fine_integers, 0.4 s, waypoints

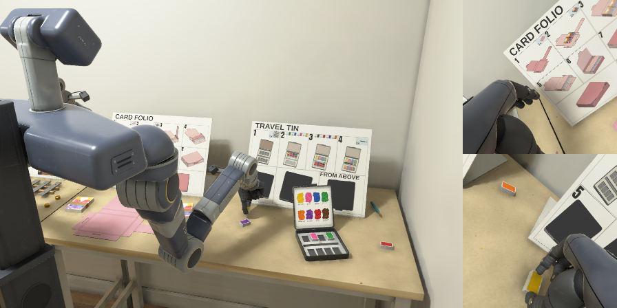R 583 -152 33, 0 0 -100, 96 27 0, 15, tips 15 24 124, 15 66 125, 7 43 67, -10 40 59, -21 40 54. L 427 421 238, 0 -1 -100, -97 -25 1, 96, tips 15 12 123, 21 -106 124, 4 -106 125, -13 -107 122, -28 -104 102. Base. Camera -427 -725 695, 79 49 -37, 53 -85 -2
58319,-15194,3309,18952,25040,53,1531,1502,2445,12384,1506,6607,12497,671,4345,6679,-962,3996,5918,-2138,4039,5395,42731,42079,23787,24758,-19224,6,9600,1504,1200,12308,2110,-10567,12423,400,-10620,12530,-1255,-10689,12155,-2815,-10437,10222,0,0,0

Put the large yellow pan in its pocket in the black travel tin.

55814,-21042,6213,18812,24521,1048,90,1627,3853,12024,1706,5258,12152,671,4394,6407,-1009,4138,5621,-2141,4148,5180,42719,42058,23800,24759,-19225,8,9600,1504,1200,12308,2110,-10566,12423,400,-10620,12530,-1255,-10689,12155,-2815,-10437,10222,-4,-7,0
